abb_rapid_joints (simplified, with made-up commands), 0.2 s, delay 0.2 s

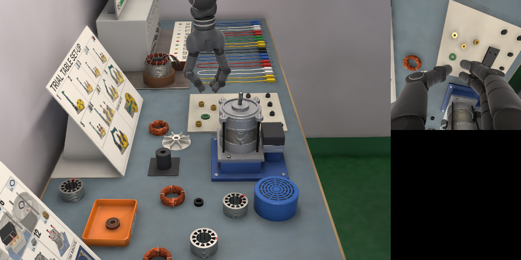R joints 119 40 -131 94 -70 21 -74, 818 -362 121, -3 -1 -100, -83 -55 4, 15, tips 0 -20 176, 15 18 178, -15 18 178. Torso joints 662. Base. Camera 383 782 727, 33 -78 -53, -93 -37 -3
MoveAbsJ [119.2,39.7,-130.6,93.6,-69.8,21.2,-74.1], v10, fine, tool0;
g_MoveTo 15.2;
Set_thumb [0.0,-19.7,176.2];
Set_index [15.2,18.0,177.8];
Set_middle [-15.2,17.9,177.6];
Set_torso [662.5];
Set_base [0.0,0.0,0.0];

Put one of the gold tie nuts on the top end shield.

MoveAbsJ [115.1,39.6,-130.6,88.0,-69.0,19.5,-97.9], v200, fine, tool0;
g_MoveTo 15.7;
Set_thumb [0.0,-19.7,176.3];
Set_index [15.2,18.4,177.6];
Set_middle [-15.2,18.1,177.4];
Set_base [0.1,0.0,0.0];
